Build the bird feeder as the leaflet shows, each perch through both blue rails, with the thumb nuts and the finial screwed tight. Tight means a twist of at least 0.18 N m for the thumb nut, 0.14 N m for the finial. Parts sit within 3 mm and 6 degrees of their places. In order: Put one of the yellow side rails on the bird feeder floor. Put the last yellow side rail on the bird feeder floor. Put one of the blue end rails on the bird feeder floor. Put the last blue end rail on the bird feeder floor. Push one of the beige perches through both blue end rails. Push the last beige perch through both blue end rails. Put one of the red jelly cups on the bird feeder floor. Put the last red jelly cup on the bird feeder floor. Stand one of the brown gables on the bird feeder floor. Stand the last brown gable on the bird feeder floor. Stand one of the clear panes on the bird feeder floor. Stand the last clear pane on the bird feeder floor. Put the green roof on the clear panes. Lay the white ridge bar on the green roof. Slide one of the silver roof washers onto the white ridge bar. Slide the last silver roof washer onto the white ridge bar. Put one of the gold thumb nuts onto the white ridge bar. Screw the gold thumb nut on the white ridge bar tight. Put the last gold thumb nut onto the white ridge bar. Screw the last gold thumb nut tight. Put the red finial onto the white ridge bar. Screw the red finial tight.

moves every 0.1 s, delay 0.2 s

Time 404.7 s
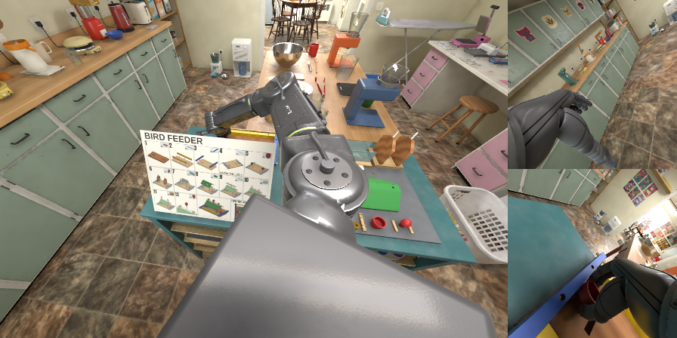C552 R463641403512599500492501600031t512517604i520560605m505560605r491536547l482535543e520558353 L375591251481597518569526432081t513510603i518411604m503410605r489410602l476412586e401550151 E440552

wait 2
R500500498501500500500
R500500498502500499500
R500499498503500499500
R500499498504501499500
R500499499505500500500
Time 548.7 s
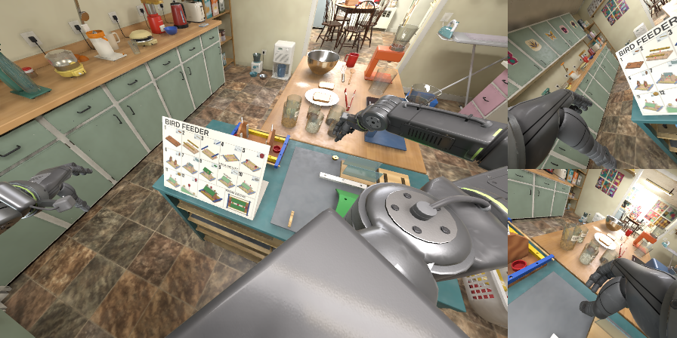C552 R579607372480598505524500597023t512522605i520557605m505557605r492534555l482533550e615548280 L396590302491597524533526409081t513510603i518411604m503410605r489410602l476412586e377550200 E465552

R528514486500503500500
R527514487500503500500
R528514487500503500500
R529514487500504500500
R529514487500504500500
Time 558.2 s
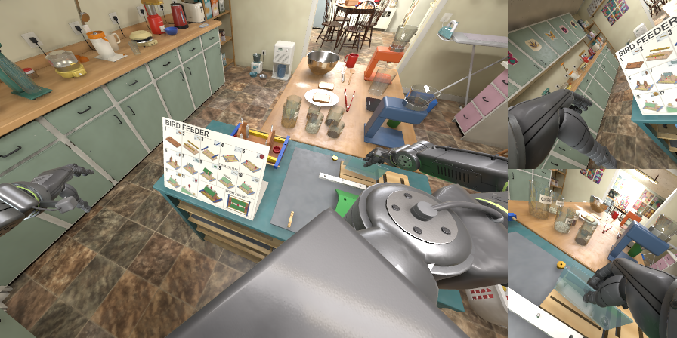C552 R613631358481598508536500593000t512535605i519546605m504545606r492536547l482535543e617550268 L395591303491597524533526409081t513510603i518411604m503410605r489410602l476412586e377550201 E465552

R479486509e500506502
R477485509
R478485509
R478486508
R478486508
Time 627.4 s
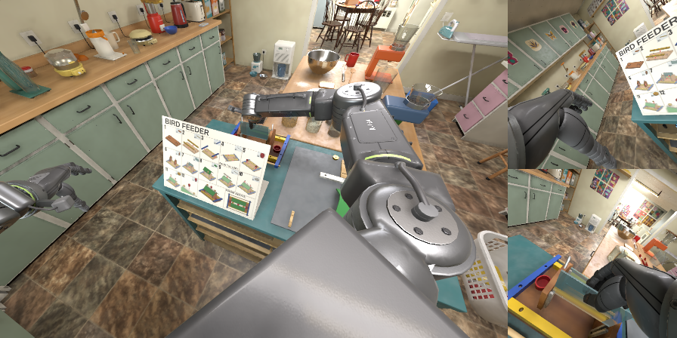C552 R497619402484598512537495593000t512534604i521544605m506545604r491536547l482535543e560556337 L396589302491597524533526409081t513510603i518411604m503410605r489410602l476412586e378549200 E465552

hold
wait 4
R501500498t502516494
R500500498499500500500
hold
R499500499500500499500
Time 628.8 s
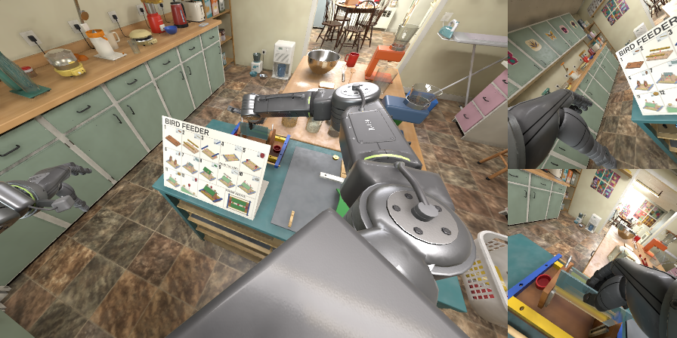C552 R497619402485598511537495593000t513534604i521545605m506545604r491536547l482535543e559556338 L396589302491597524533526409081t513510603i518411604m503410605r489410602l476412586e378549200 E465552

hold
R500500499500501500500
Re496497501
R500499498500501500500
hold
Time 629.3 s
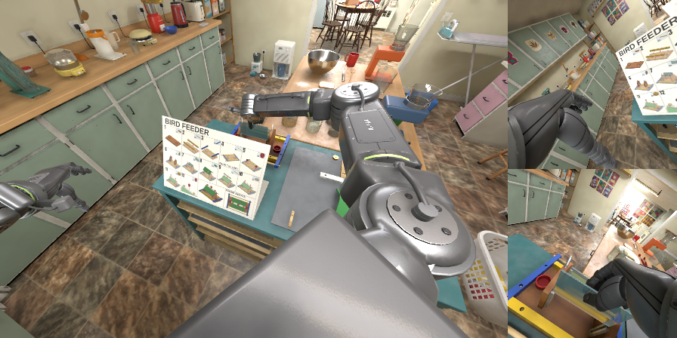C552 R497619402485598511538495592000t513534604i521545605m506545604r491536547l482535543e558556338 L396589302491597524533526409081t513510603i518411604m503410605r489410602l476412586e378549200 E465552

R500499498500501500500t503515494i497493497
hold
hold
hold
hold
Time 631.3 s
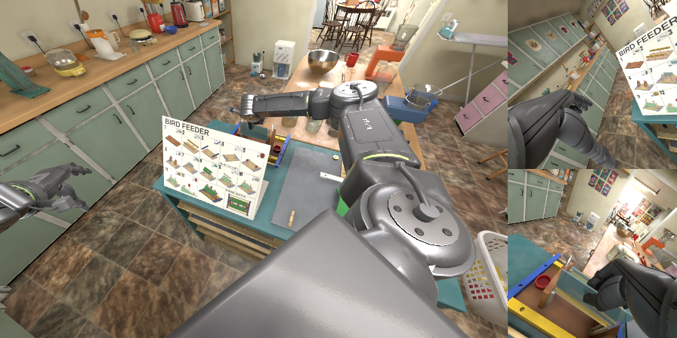C552 R497619401485598511539496592000t513534604i519545605m506545604r491536547l482535543e558555338 L396589302491597524533526409081t513510603i518411604m503410605r489410602l476412586e378549200 E465552

hold
R501499498500499500500
hold
R501499499
R501499500500499500500t501515494i499492496m499494497
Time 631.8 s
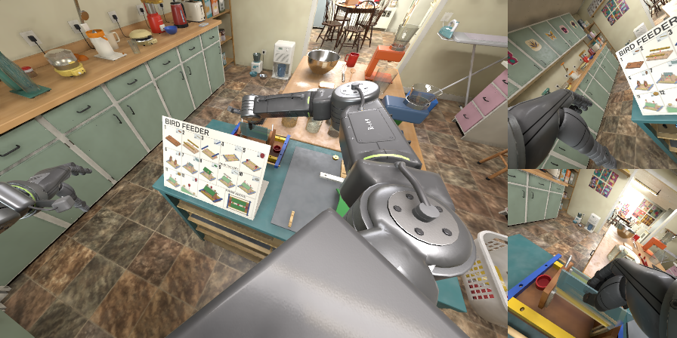C552 R497620401484598512538495592000t513534604i519545605m506545604r491536547l482535543e559555338 L396589302491597524533526409081t513510603i518411604m503410605r489410602l476412586e378549200 E465552

hold
R501499499500499500500
R500499499
R500499499500499500500
hold
hold
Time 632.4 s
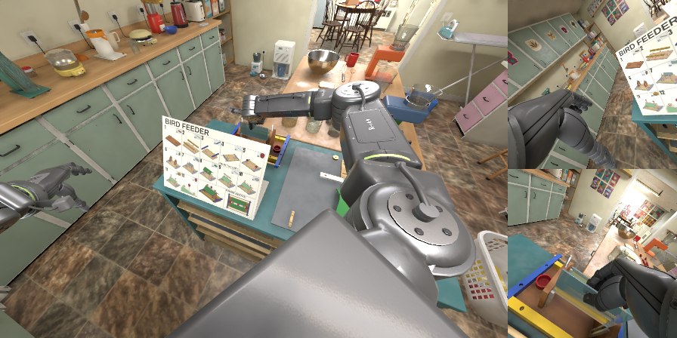C552 R497620402484598511537495593000t512534604i520545605m506545604r491536547l482535543e559555338 L396589302491597524533526409081t513510603i518411604m503410605r489410602l476412586e378549200 E465552

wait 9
R501500499
R501502499
R500503499
R500503499500501500500
R500503499
R501503499500502500500
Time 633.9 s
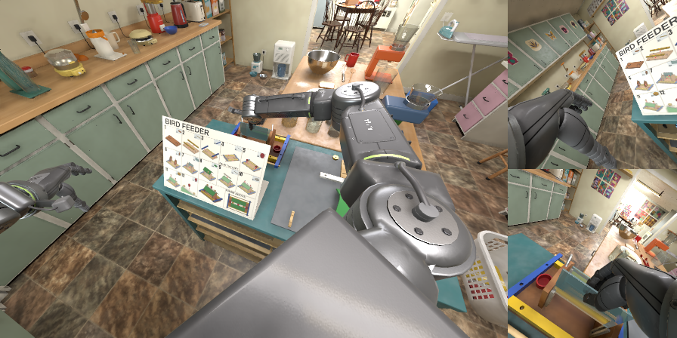C552 R497620402484598511536495593000t512534604i520545605m506545604r491536547l482535543e559556338 L396589302491597524533526409081t513510603i518411604m503410605r489410602l476412586e378549200 E465552

R501504499
R501504499
R500504499500501499500
R500504498
R501504498500501500500
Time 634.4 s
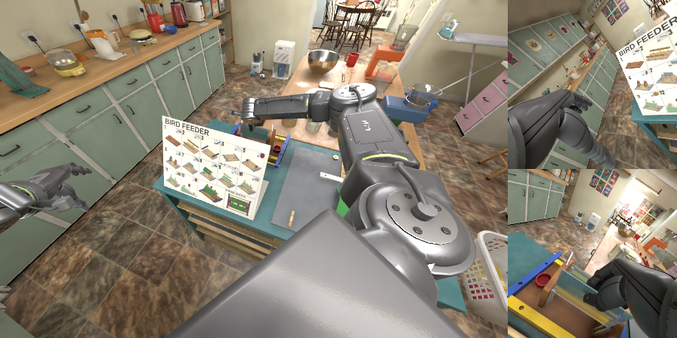C552 R497622402484598511538496592000t512534604i520545605m506545604r491536547l482535543e558557338 L396589302491597524533526409081t513510603i518411604m503410605r489410602l476412586e378549200 E465552

R501505498500501500500
R501506499
R500507499t502515494i499493498
R500506500
R500506499
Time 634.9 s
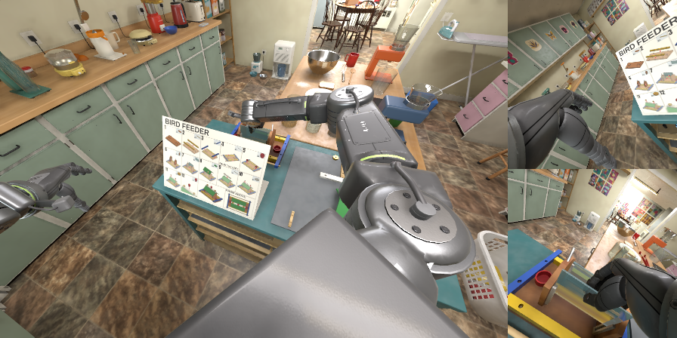C552 R497625402485598511540496592000t512534604i520545605m506545605r491536547l482535543e557558338 L396589302491597524533526409081t513510603i518411604m503410605r489410602l476412586e378549200 E465552

R501506499
R501506499
R501506499
R500505499
R501505499
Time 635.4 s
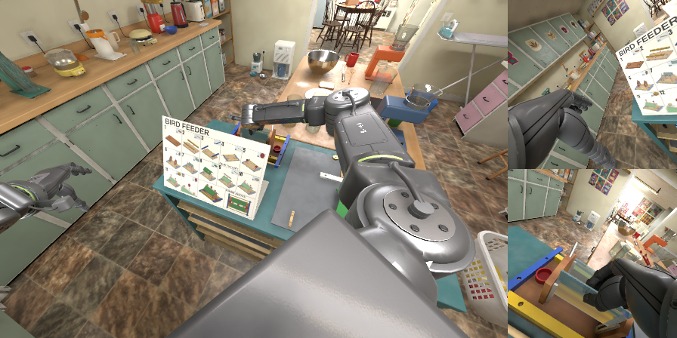C552 R497628402485598511540496592000t513534604i521545605m506545605r491536547l482535543e556559338 L396589302491597524533526409081t513510603i518411604m503410605r489410602l476412586e378549200 E465552

R501505499
R501506499
R501507499
R500507499
R500507499
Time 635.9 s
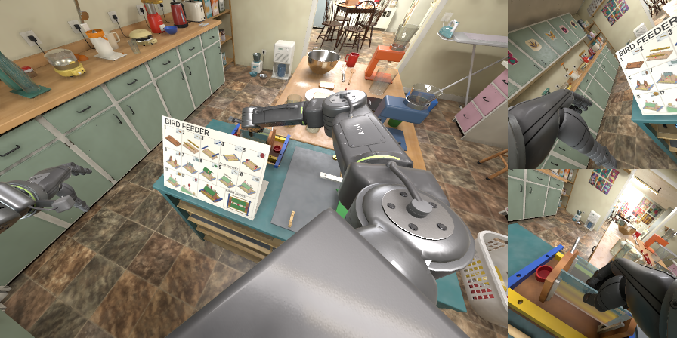C552 R497631402485598511540495592000t513534604i521545605m506545605r491536547l482535543e555561338 L396589302491597524533526409081t513510603i518411604m503410605r489410602l476412586e378549200 E465552

R500506499
R500506499
R501505499t503516493
R501503499
R501501499
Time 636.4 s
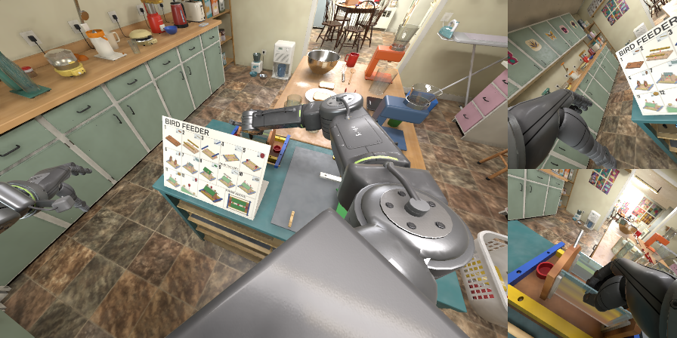C552 R497634402485598511540496592000t513534604i521545605m506545605r491536547l482535543e554562338 L396589302491597524533526409081t513510603i518411604m503410605r489410602l476412586e378549200 E465552

hold
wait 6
R500500500i497492496m499494497
hold
R500500499
R501500498
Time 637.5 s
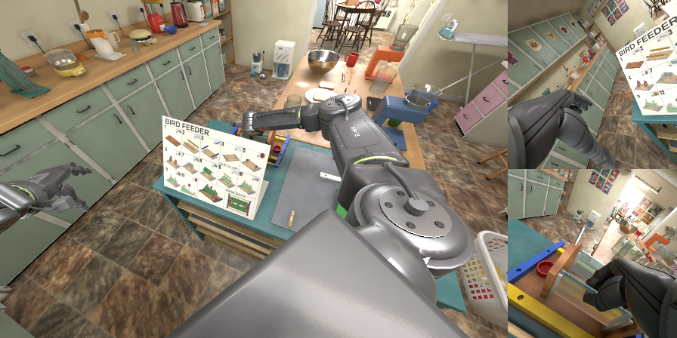C552 R497636402485598511540495592000t513534604i521545605m506545605r491536547l482535543e554563338 L396589302491597524533526409081t513510603i518411604m503410605r489410602l476412586e378549200 E465552

R501501498
R500502499
hold
R500502499t502515494
R500503499
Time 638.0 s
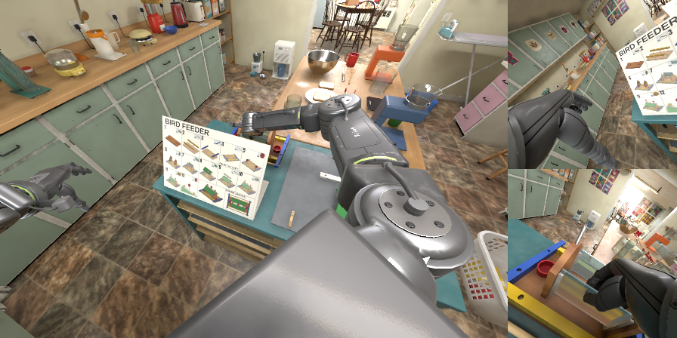C552 R497636402485598511540495592000t513535604i520545605m505545605r491536547l482535543e554563338 L396589302491597524533526409081t513510603i518411604m503410605r489410602l476412586e378549200 E465552

hold
R501503499
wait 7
Rt501507497i499496498m500497499
Rt500499500i500499500m500499500
R501502498i500501500m500501500
Rt500499500i500502500m500502500e497498501
Rt500499500i500503500m500503500
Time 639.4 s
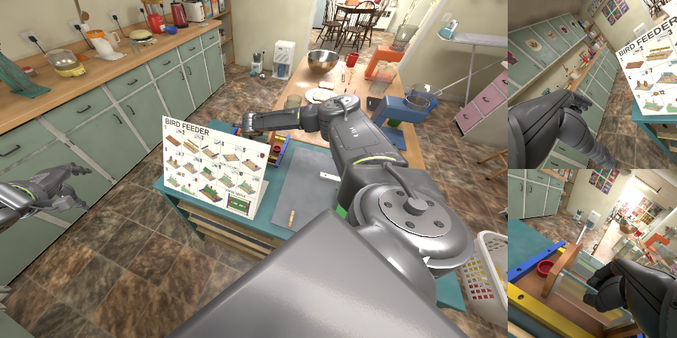C552 R497636402485598512540495592000t513533604i520545605m506545605r491536547l482535543e553564338 L396589302491597524533526409081t513510603i518411604m503410605r489410602l476412586e378550200 E465552

Rt500498500i500503500m500503500
R500499499t500491500i500509500m500508500r500498502l500499503
Rt500491500m500508500r500498503
Rr500498506l500498505
Rl500500503
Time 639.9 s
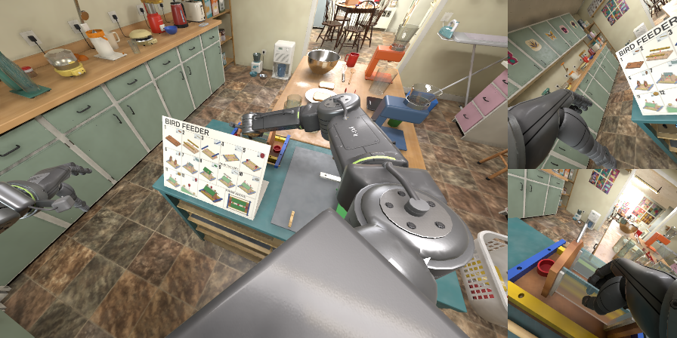C552 R497637402485598511540495592011t513528604i520552605m506552605r491535548l482534544e553563338 L396589302491597524533526409081t513510603i518411604m503410605r489410602l476412586e378549200 E465552

hold
Rr500500502l501500501
Rr500500502l500500501
R501498499t500499500
R501497499l500500501
Rr500500501l501499502
R501498499
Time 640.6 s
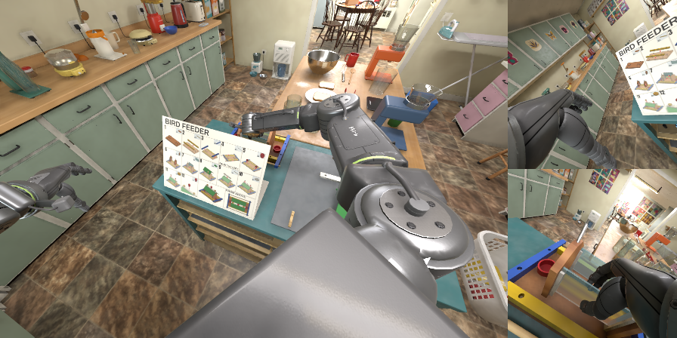C552 R497637402485598511540495592021t513523604i520556605m506556605r491534555l481534548e553563338 L396589302491597524533526409081t513510603i518411604m503410605r489410602l476412586e378549200 E465552

R501498499
R501494499
R501487499
R501481499
R501479499
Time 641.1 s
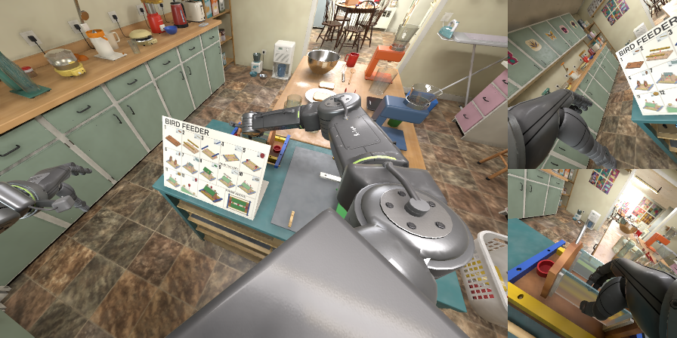C552 R497636402485598511540495592022t513522604i520556605m506556605r491534556l482533550e554562338 L396589302491597524533526409081t513510603i518411604m503410605r489410602l476412586e378549200 E465552

R500478499
R500479498
R500479499
R500479499
R500481499
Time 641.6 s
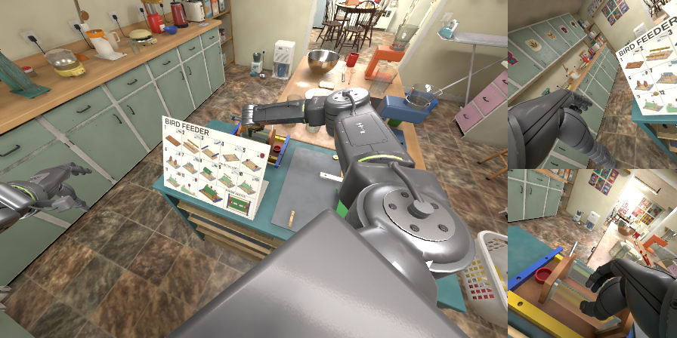C552 R498627402485598511540495592022t513522604i520556605m506556605r491534556l482533550e556559338 L396589302491597524533526409081t513510603i518411604m503410605r489410602l476412586e378549200 E465552

R500483499
R500488499
R501494499
hold
hold
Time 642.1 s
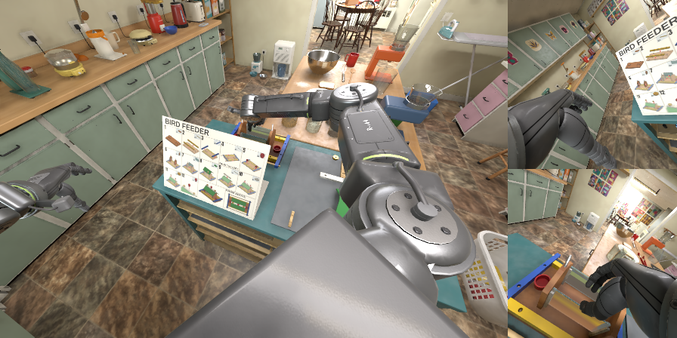C552 R497620402485598511540495592022t513522604i520556605m506556605r491534556l482533550e558556338 L396589302491597524533526409081t513510603i518411604m503410605r489410602l476412586e378549200 E465552

hold
R500497499e497495501 L501497499
R500490499e497488501 L501491499e500493501
R500481499e498482501 L500482499e499484502
R501474498e499477500 L500474499e500477501
R501471498e499474500 L501471498e500474501
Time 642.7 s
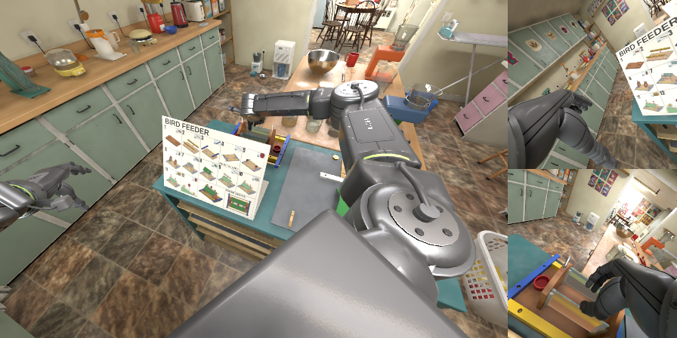C552 R497618402485598511539495592022t513522604i520556605m506556605r491534556l482533550e558554338 L396588302491597524533526409081t513510603i518411604m503410605r489410602l476412586e378549200 E465552

R501474499e498474500 L501474498e500474501
R500481499e496479501 L501482499e499479502
L500491499
hold
hold
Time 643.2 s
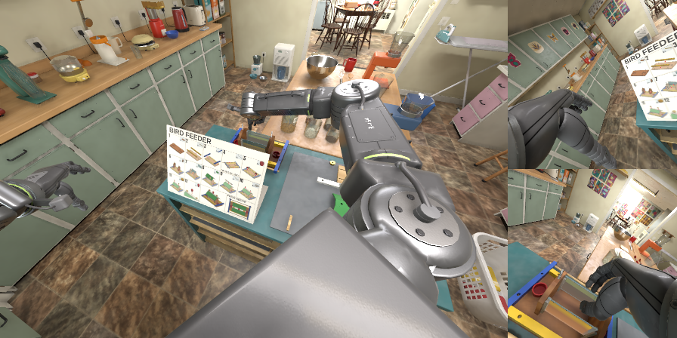C552 R497618402485598511540495592022t513522604i520556605m506556605r491534556l482533550e558555338 L396588302491597524533526409081t513510603i518411604m503410605r489410602l476412586e378549200 E465552

hold
hold
B500500499
B498498493
R501499499 B494496484
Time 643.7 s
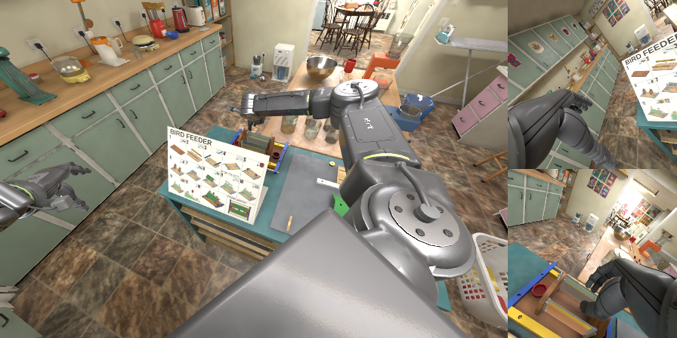C552 R497619402485598511540495592022t513522604i520556605m506556605r491534556l482533550e558555338 L396589302491597524533526409081t513510603i518411604m503410605r489410602l476412586e378549200 E465552

B491493473
B488491464
B484489455
B481487447
B479485440
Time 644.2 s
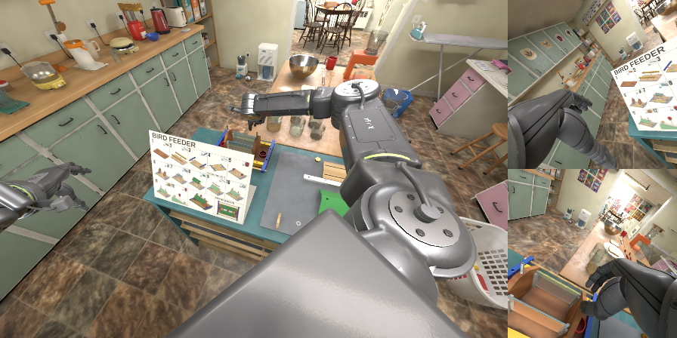C552 R498619402485598511540495592022t513522604i520556605m506556605r491534556l482533550e556554339 L396589302491597524533526409081t513510603i518411604m503410605r489410602l476412586e378549198 E465552

B477484434
B475483428
B473482424
B472482421
B471481419
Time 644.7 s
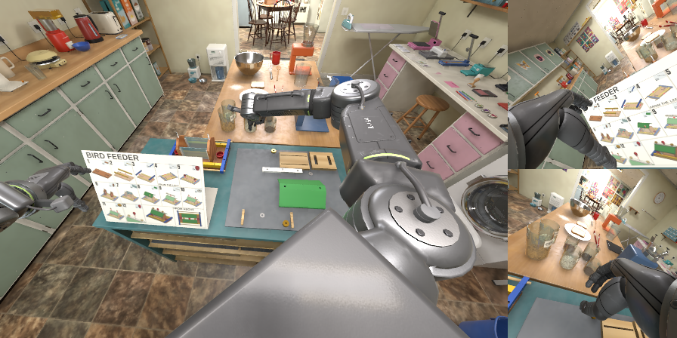C552 R498619402485598511540495592022t513522604i520556605m506556605r491534556l482533550e554554339 L396589302491597524533526409081t513510603i518411604m503410605r489410602l476412586e377549196 E465552

B471481418
B471481419
B472482421
B473482424
B475483428
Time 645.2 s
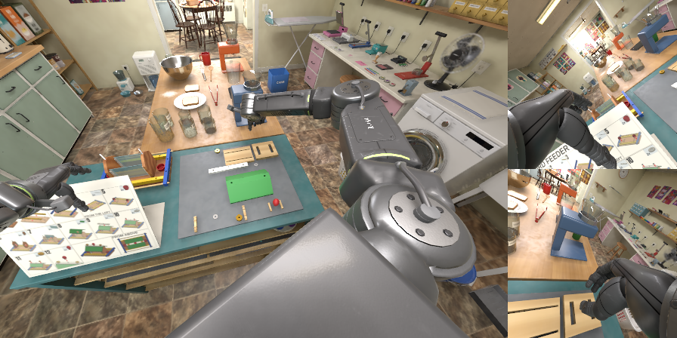C552 R497619402485598511540496592022t513522604i520556605m506556605r491534556l482533550e553554339 L396589302491597524533526409081t513510603i518411604m503410605r489410602l476412586e377549196 E465552

B477484433
B479486439
B481487447
B484489455
B487491464
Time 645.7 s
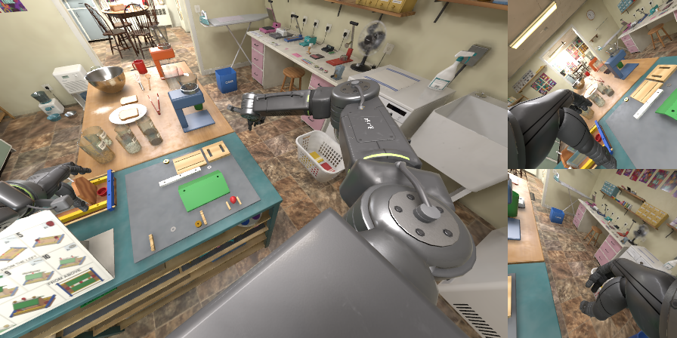C552 R497619402485598511540496592022t513522604i520556605m506556605r491534556l482533550e554554339 L396589302491597524533526409081t513510603i518411604m503410605r489410602l476412586e377549197 E465552

B491493473
B494496483
B498498492
hold
hold
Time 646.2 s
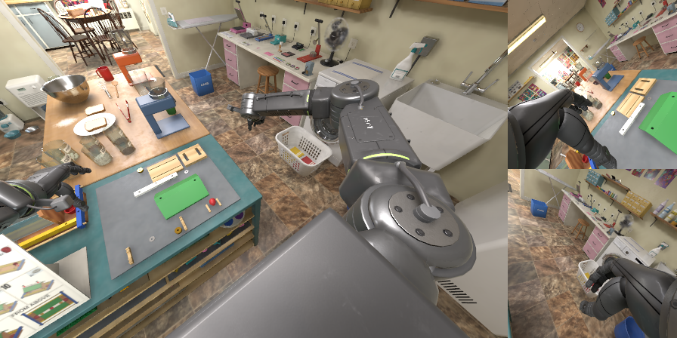C552 R497619402485598511539496592022t513522604i520556605m506556605r491534556l482533550e556555338 L395589302491597524533526409081t513510603i518411604m503410605r489410602l476412586e377549200 E465552

hold
hold
hold
hold
hold
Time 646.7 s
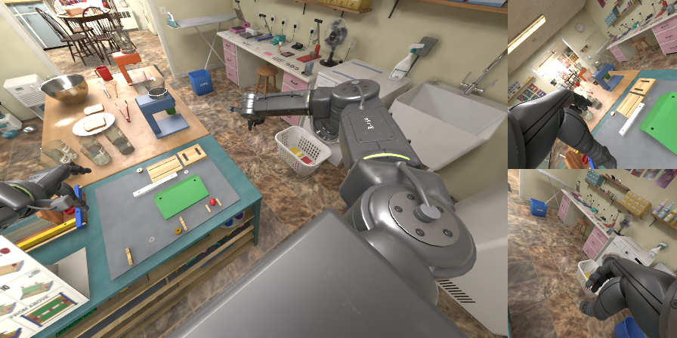C552 R498619402485598511540495592022t513522604i520556605m506556605r491534556l482533550e558555338 L396589302491597524533526409081t513510603i518411604m503410605r489410602l476412586e378549200 E465552

hold
E507501
E529503
E561505
E591508
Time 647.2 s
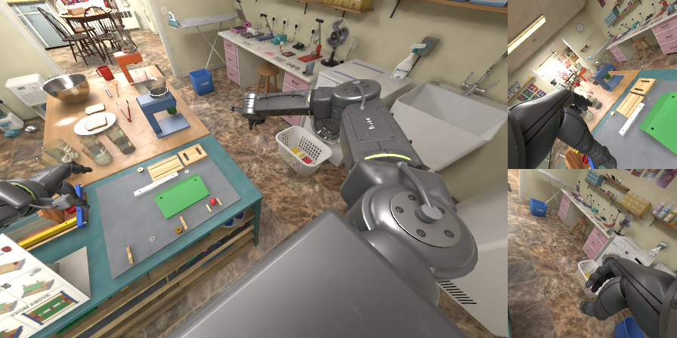C552 R500619402485598511541495591022t513522604i520556605m506556605r491534556l482533550e560554337 L397589304491597524532526409081t513510603i518411604m503410605r489410602l476412586e378549202 E466552

E608509
E604509
E581507
hold
hold
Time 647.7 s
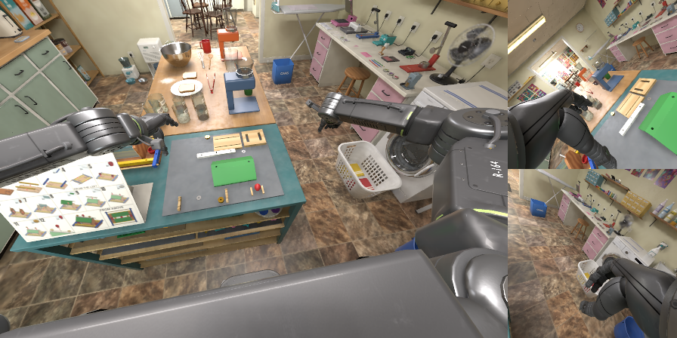C555 R579618383492598517578495562022t513522604i520556605m506556605r491534556l482533550e603554298 L443588343503597526487526404081t513510603i518411604m503410605r489410602l476412586e379548262 E493554

hold
hold
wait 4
Li499500500m500511500r500504501
Li497500500m500533492r500524499l501513505
Li496500500m501548473r501551481l504539502
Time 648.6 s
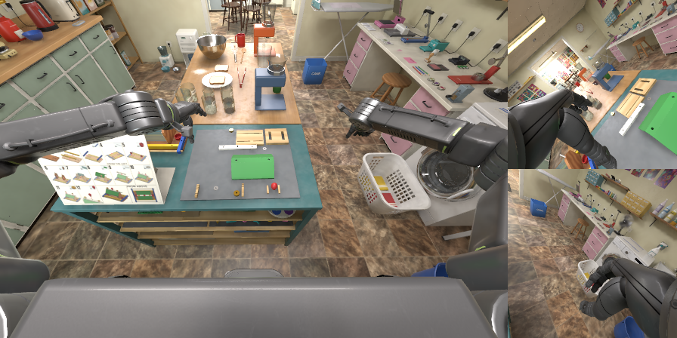C555 R597618373494598518585495553022t513522604i520556605m506556605r491534556l482533550e610553286 L456588349506597525476526407081t513510603i518411604m503411605r489410602l476412586e383548276 E500555

Li496500500m502540461r502550460l506554481
Lm502521466r503530456l505541462
Ll503517464
Lm500501493l500501480
Lr500500496l500500496
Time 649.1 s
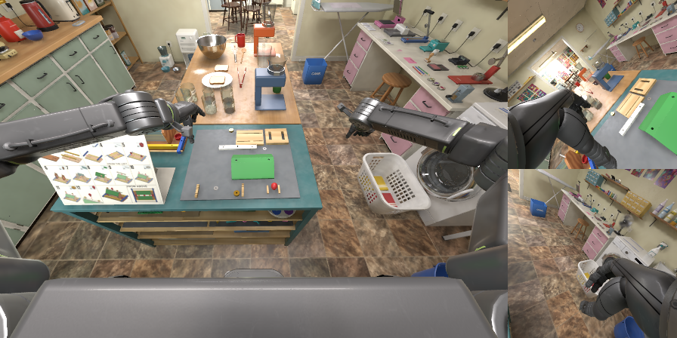C555 R597618373494598518585495553022t513522604i520556605m506556605r491534556l482533550e610553286 L456588349506597525476526407061t513510603i513412604m505463566r492466562l482469563e383548276 E500555

Ri500502501 Ll500500498
Rt500494501i499508502m499495497
Rt500483502i498519502m499485485
Rt500474501i495526500m499482470 Ll501500499
Rt500474498i495524497m500487467
Rt500482497i495515496m500495474
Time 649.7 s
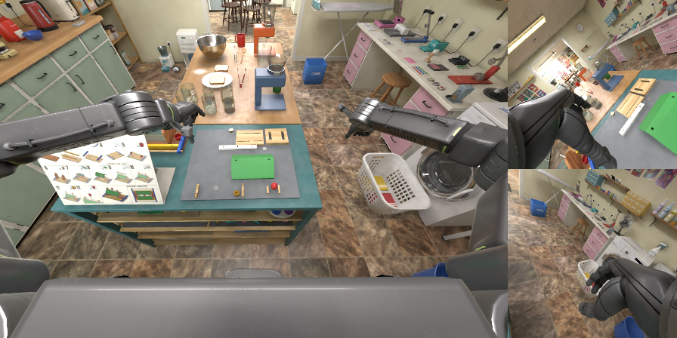C555 R597618373494598518585495553028t512516605i519564607m505550600r491534556l482533550e610553286 L456588349506597525476526407060t513511603i513412604m505463562r492466555l482467551e383548276 E500555

Rm501499487
Rm501499493
hold
R499499499t500505501i499496500 L500500499500499499500t500496501i500505501
R497500498500501502500t500511501i499490500 L500502500498497498500t500490501i500510501
